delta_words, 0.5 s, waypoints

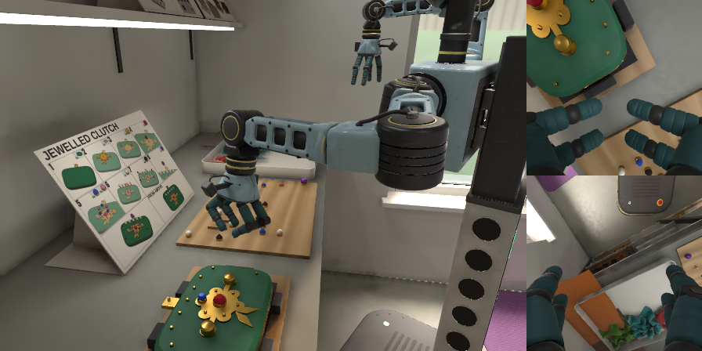R 362 149 1308, 0 100 0, -62 0 -78, 112, tips 19 -66 131, 19 66 131, -19 66 131, -19 -66 131. L -57 383 648, -9 99 -11, -75 0 66, 22, tips 19 19 109, 19 -19 110, -19 -19 109, -19 19 109. Base. Camera 476, 0 36 93, 100 0 0

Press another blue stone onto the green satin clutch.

R right 0 tipaway 0 L right 45 down 26 away 95 ccw 36 close 1t500499500i500500500m500500500r500500500 B500500500
